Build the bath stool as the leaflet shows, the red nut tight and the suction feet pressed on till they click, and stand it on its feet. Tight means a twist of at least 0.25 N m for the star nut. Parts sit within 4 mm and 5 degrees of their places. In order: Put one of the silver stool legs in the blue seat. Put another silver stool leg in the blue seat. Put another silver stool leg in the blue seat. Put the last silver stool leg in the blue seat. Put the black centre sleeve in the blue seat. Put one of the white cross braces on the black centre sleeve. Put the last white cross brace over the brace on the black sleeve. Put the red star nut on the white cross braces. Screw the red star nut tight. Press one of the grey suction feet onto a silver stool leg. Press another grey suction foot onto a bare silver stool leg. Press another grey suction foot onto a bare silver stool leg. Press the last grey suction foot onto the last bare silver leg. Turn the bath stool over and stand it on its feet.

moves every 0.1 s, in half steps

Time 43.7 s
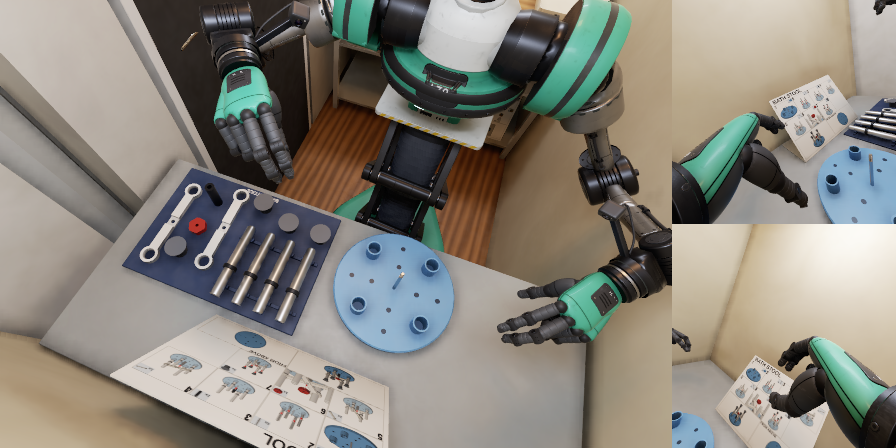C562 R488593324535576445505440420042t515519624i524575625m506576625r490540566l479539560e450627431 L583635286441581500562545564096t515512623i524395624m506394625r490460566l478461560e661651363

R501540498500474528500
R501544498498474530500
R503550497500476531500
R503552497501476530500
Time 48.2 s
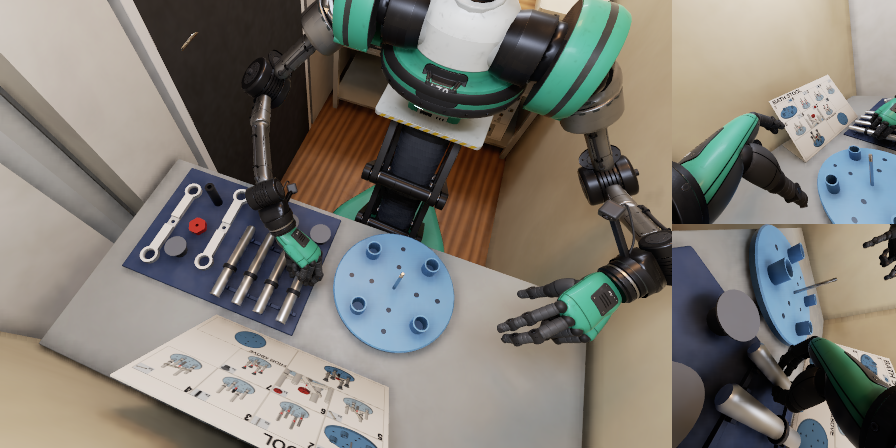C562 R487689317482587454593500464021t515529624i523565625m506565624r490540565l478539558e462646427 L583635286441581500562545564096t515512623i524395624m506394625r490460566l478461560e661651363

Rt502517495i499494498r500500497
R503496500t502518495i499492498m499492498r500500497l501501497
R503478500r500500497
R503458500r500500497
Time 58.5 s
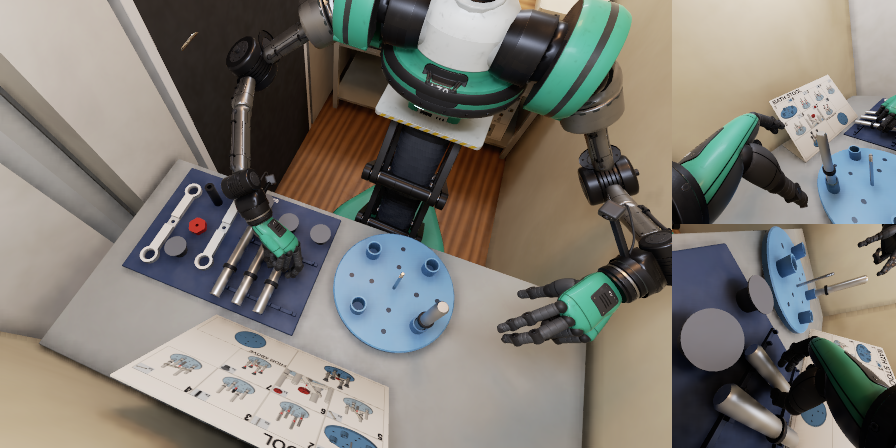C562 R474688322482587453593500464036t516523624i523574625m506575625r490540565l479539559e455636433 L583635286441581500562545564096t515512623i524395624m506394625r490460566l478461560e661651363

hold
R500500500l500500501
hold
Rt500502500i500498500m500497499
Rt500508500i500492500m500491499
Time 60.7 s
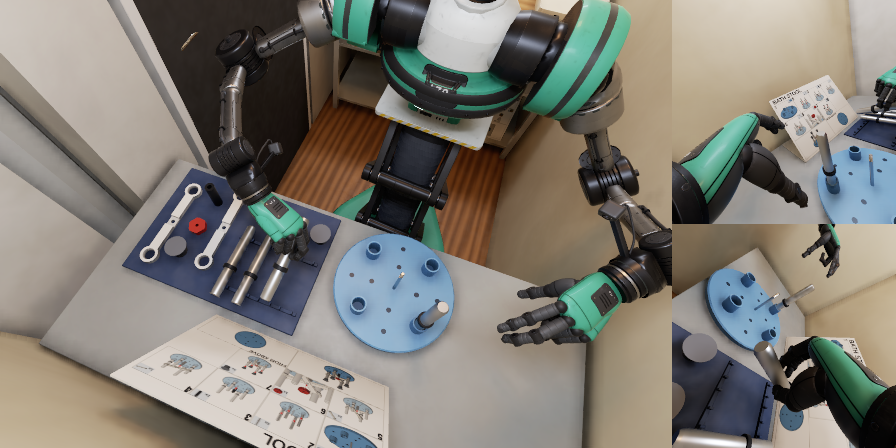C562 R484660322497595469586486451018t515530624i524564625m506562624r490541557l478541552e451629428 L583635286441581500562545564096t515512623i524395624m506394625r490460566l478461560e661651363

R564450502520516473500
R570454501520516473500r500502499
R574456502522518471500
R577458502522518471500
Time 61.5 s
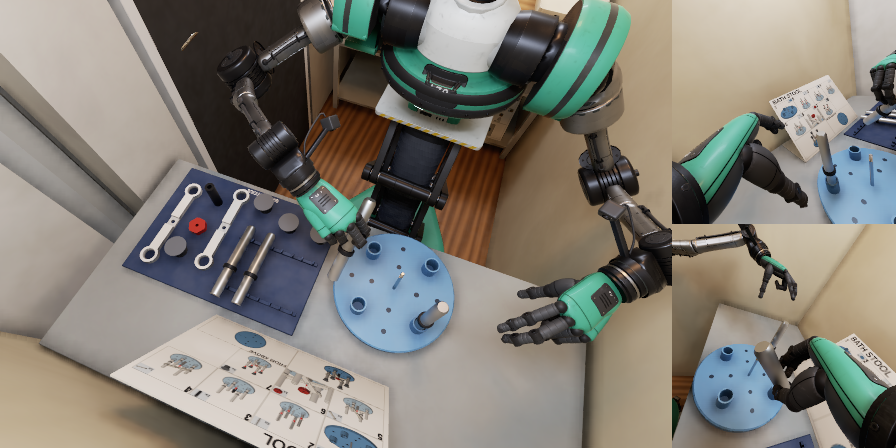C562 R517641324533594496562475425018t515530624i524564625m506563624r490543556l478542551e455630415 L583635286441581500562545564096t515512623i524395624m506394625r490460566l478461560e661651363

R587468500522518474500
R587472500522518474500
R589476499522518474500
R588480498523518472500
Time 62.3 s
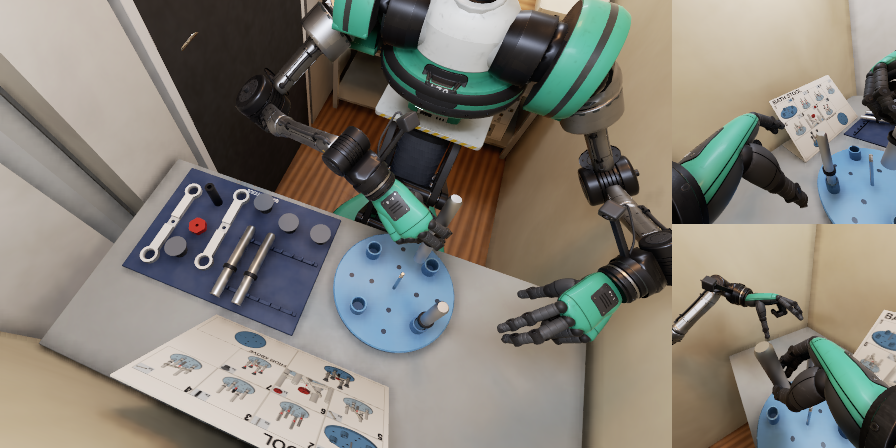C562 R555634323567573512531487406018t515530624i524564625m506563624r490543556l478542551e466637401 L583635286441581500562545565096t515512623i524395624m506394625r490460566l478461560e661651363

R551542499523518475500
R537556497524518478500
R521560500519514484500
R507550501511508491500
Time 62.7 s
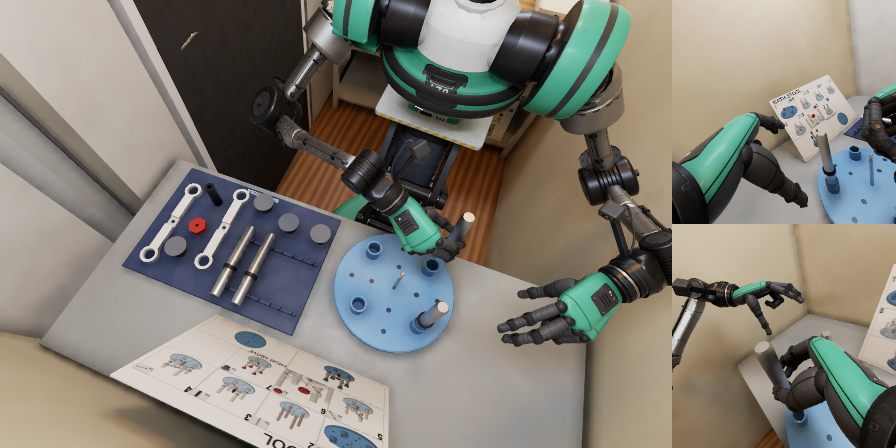C562 R564644323579559514519499402018t515530624i524564625m506563624r490543556l478542551e471645403 L583635286441581500562545565096t515512623i524395624m506394625r490460566l478461560e661651363

R500530500504504495500
Rt502515496m500494498
Rt501512497i499492498m500496499
Rt501514496i498491498m500495498
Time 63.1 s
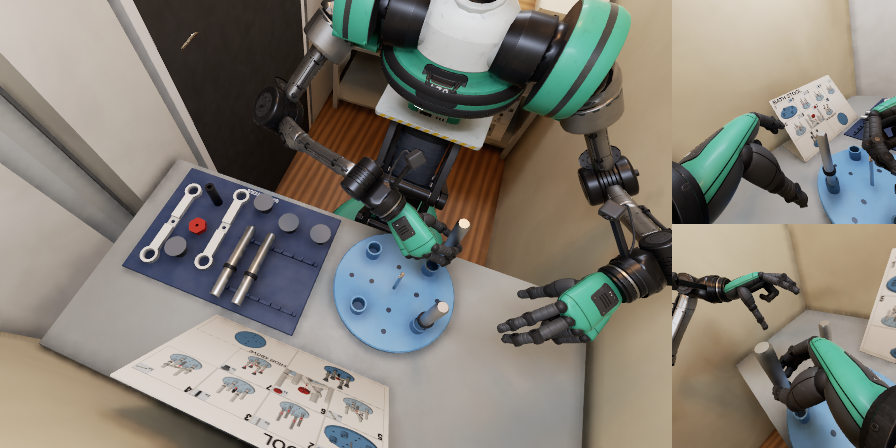C562 R564648322581558514517500401018t515530624i524564625m506563625r490543556l478542551e472647405 L583635286441581500562545564096t515512623i524395624m506394625r490460566l478461560e661651363

Rt502516495i498491497m500494498
Rt502518494i498490497m500493497
hold
hold
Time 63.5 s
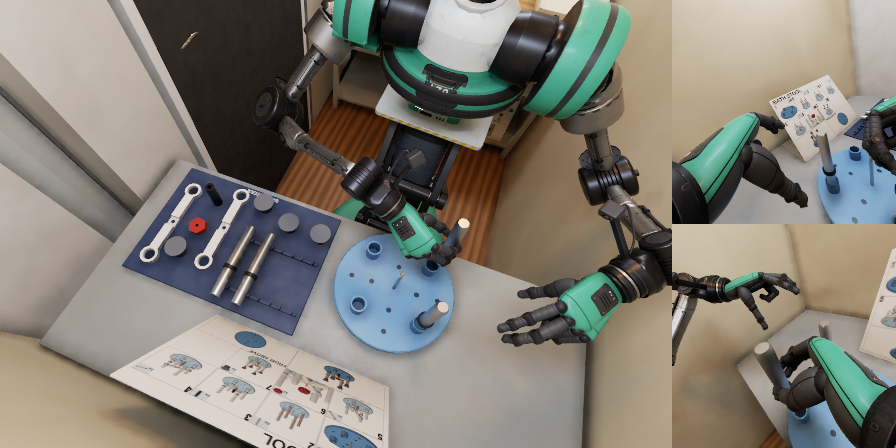C562 R564648322581558514517500401018t514530624i523564625m506562624r490543556l478542551e472647405 L583635286441581500562545564096t515512623i524395624m506394625r490460566l478461560e661651363

R499512502499500510500t503518494e494490498
R499526502499500517500e494488495
R497534500
R499538502
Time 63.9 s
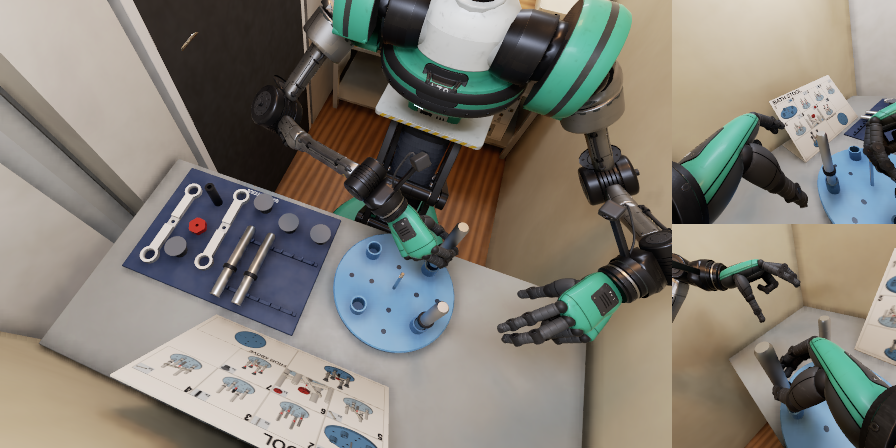C562 R563653323576564513517501401018t515530624i523564625m506562624r490543556l478542551e471646405 L583635286441581500562545564096t515512623i524395624m506394625r490460566l478461560e661651363

R500538500
R500538500
R500534500
R500528500
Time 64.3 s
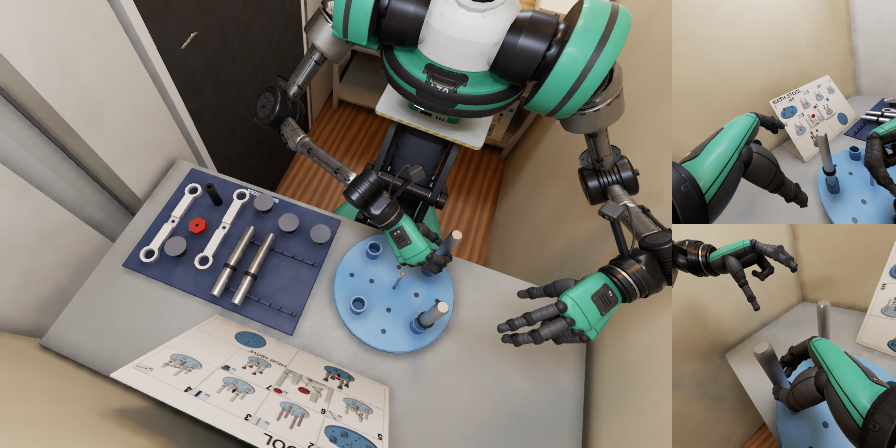C562 R563661323576564514517501401018t515530624i523564625m506563624r490543556l478542551e472648407 L583635286441581500562545565096t515512623i524395624m506394625r490460566l478461560e661651363

R500518500
R500508500
R499504502
hold
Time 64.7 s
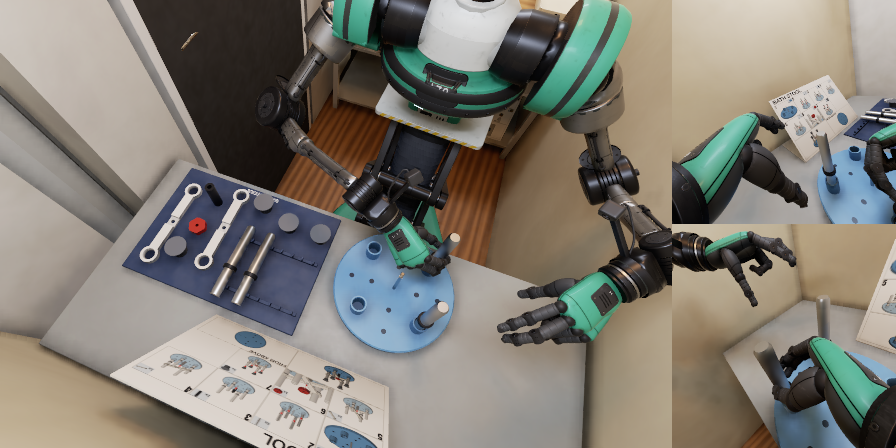C562 R563663323576563513517500401018t515530624i523564625m506562624r490543556l478542551e473648408 L583635286441581500562545564096t515512623i524395624m506394625r490460566l478461560e661651363

R502504501502500501500
hold
hold
R499504502t501513496i499492497m500495498
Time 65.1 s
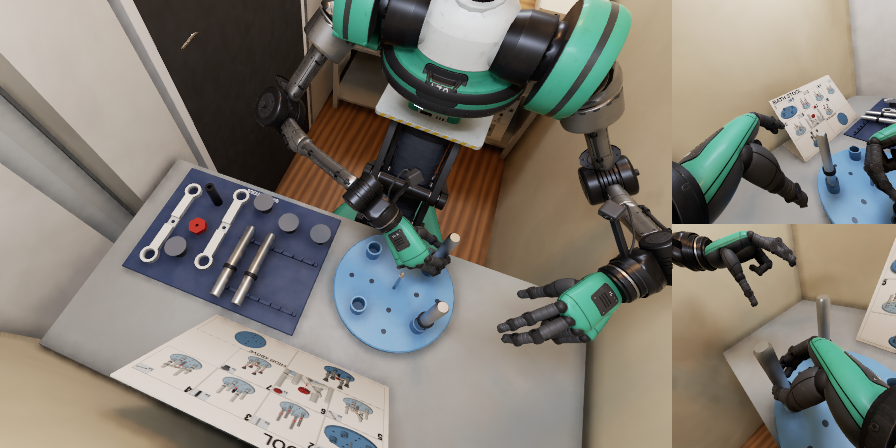C562 R563663323576564513517501401018t515530624i523564625m506563624r490543556l478542551e473648407 L583635286441581500562545564096t515512623i524395624m506394625r490460566l478461560e661651363

R499502502t500505499i500497499m500498499
R499502502t500499500i500501500m500501500
R496498499t500499500i500501500m500501500
R479486498t500498500i499502500m500502500
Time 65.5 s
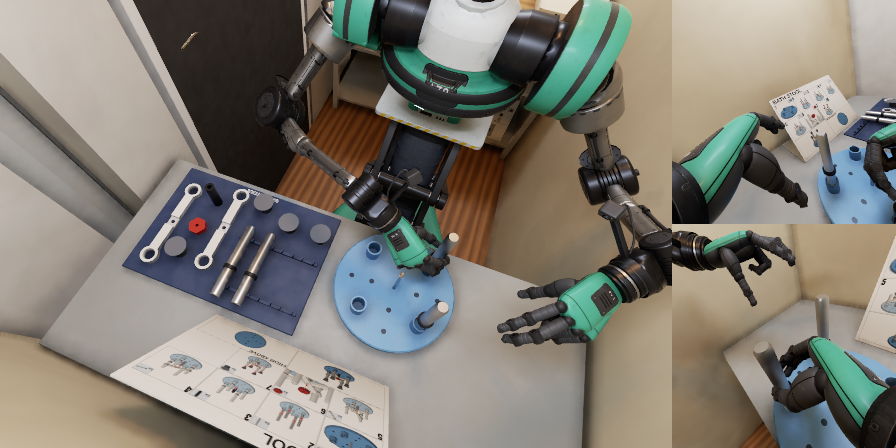C562 R562663323576564514517501401021t515528624i524566625m506564624r490543556l478542551e472648408 L583635286441581500562545565096t515512623i524395624m506394625r490460566l478461560e661651363

R461472493499500502500t500498500i500502500m500503500
R448462490495498506500t500494500i500505500m500506500r500499501l500499501
R444460492491492511500t500489500i500510500m500511501r500499502
R444464495484488516500t500489500i500510500m500511501r500498506l500499504
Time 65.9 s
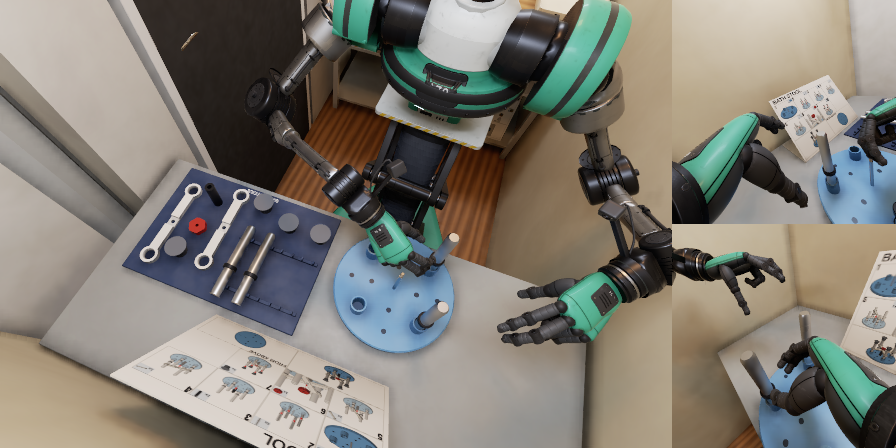C562 R551655321572569513520497402037t515521624i523573625m506573625r490542557l478541552e467644408 L583635286441581500562545564096t515512623i524395624m506394625r490460566l478461560e661651363

R447476497480484520500r500499504l501499504
R446484499478482523500l501499506
R445490503478480526500r500498503
R444496505478480526500m500501500r500498503l500499504
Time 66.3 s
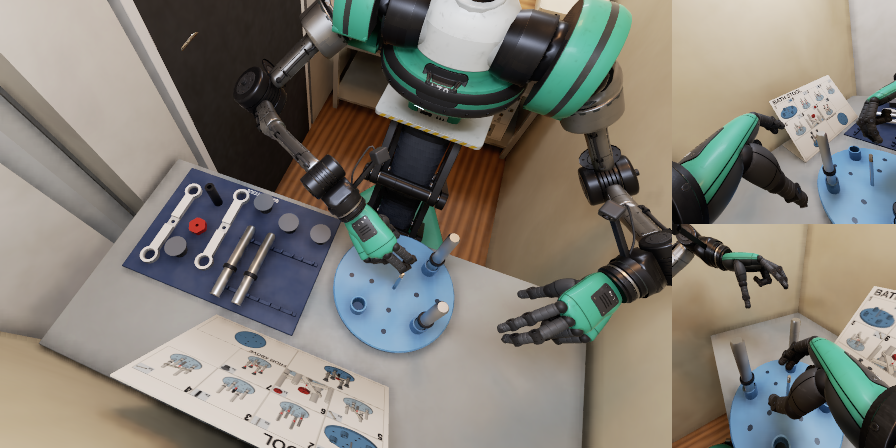C562 R539653321557582509535487407047t515516624i523578625m506578625r490540562l479539558e462638409 L583635286441581500562545564096t515512623i524395624m506394625r490460566l478461560e661651363

R442500506478482526500r500499503l500500502
R440504507479482524500r500500502
R441506508479482524500
R438510508478482526500r500501501
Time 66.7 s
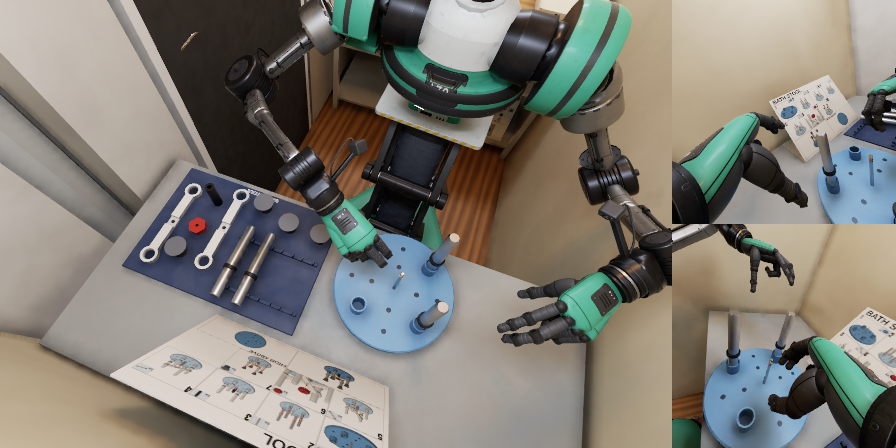C562 R525654322540592502550480415048t515515624i523578625m506578625r490539565l478539559e458634414 L583635286441581500562545564096t515512623i524395624m506394625r490460566l478461560e661651363

R437514510478482526500r500501501
R434516510479482524500r500501501
R434518510479482524500
R431520510480482527500
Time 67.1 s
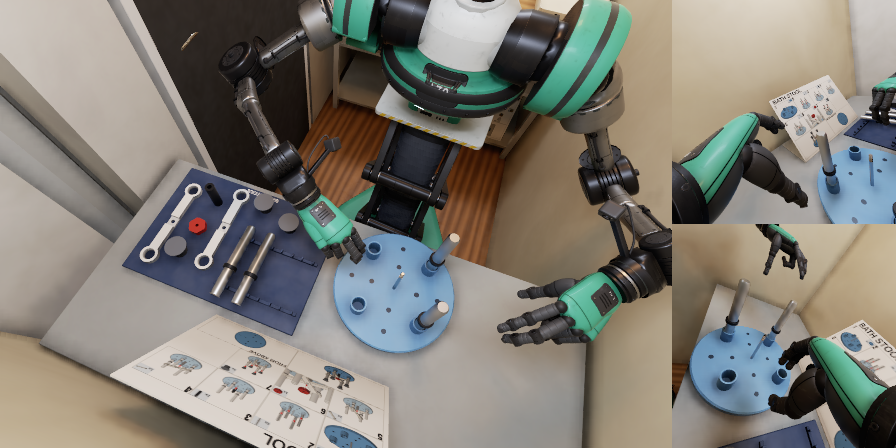C562 R511658324522597491564478427048t515515624i523578625m506578625r490540566l478539559e454631421 L583635286441581500562545564096t515512623i524395624m506394625r490460566l478461560e661651363

R430522512480480527500
R428524510480480527500
R427524509478482526500e486480535
R426526511481482526500
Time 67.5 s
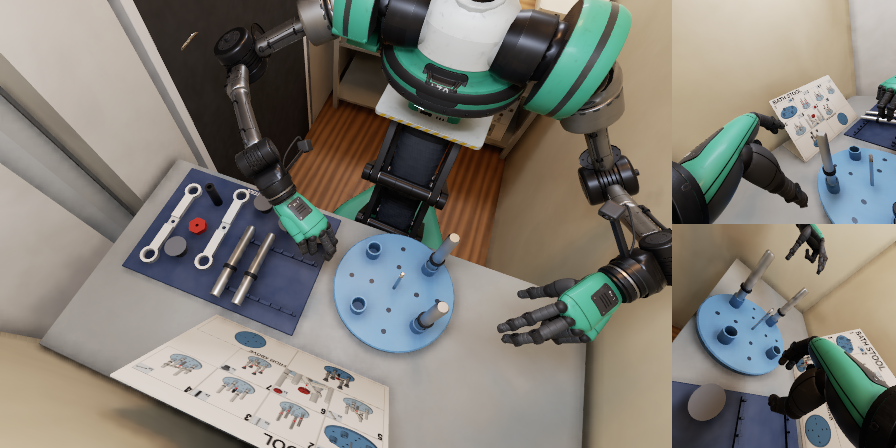C562 R494663326505597477578482440048t515515624i523578625m506578625r490540566l478539559e451628429 L583635286441581500562545565096t515512623i524395624m506394625r490460566l478461560e661651363

R424528512481482526500
R423528511480482527500
R420530511480480527500
R416530510481480526500
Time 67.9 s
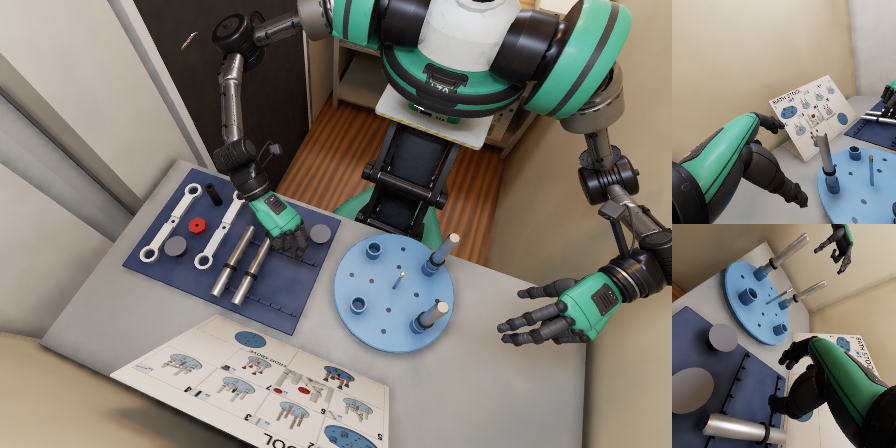C562 R477669328490592463588491454048t515515624i523578625m506578625r490540566l478539559e449625436 L583635286441581500562545564096t515512623i524395624m506394625r490460566l478461560e661651363

R417530508484482526500
R428524508486484522500
R445514506489488517500
R471508504495494509500
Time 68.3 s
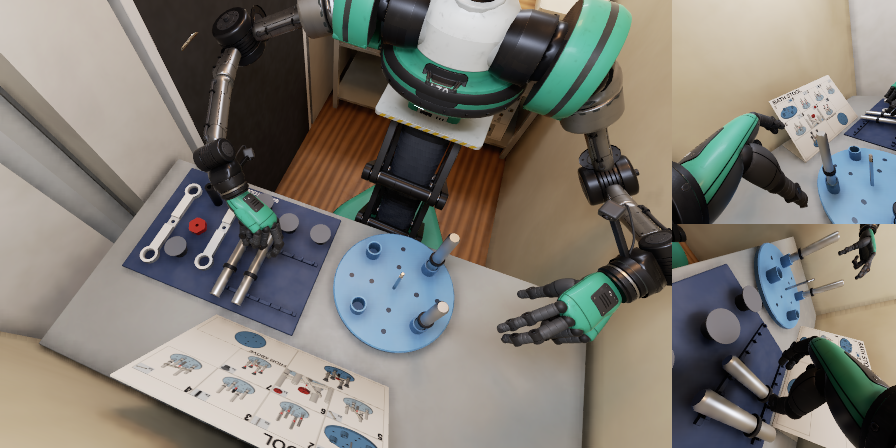C562 R463674329482587453593499463048t515515624i523578625m506578625r490540566l478539559e449624440 L583635286441581500562545564096t515512623i524395624m506394625r490460566l478461560e661651363

hold
hold
R501498498500500500500
hold
R500500500
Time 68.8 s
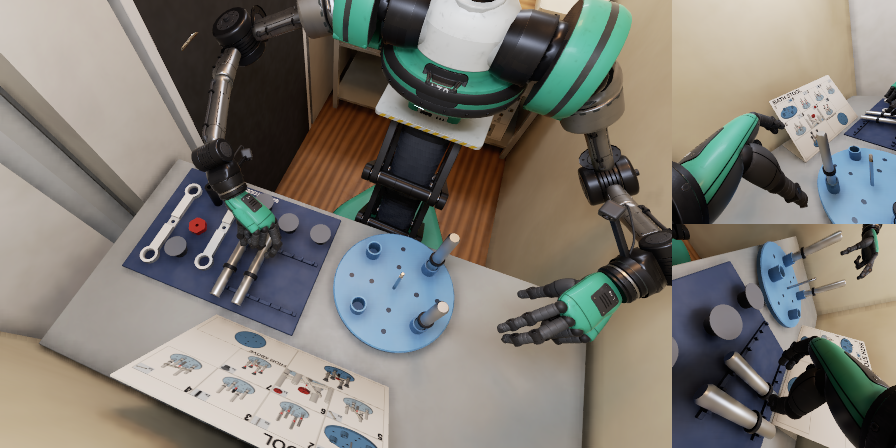C562 R462674329482587453593500464048t515515624i523578625m506578625r490540566l478539559e449624440 L583635286441581500562545564096t515512623i524395624m506394625r490460566l478461560e661651363

hold
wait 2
R500520497t500502500i500499500m500499500
R498540493t500508499i500496499m500496499r500500499l501500499
R498550490t500502500i500499500m500499500r500500501l501500500
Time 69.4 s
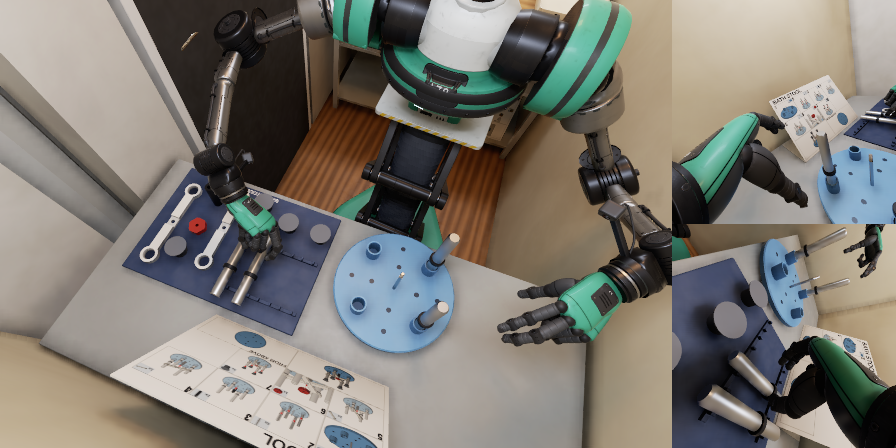C562 R462678328482587453593500464044t515518624i523577625m506577625r490540566l479539559e450626439 L583635286441581500562545564096t515512623i524395624m506394625r490460566l478461560e661651363

R495548490t500509499i500496500m500495499r500500499l500500499
R496544492t500498501i500500501m500499501r500500501l500500501
R498538493t500504500i500498500m500497500r500500499l500499500
R500524497t500496501i500501500m500501501r500500501l500500501
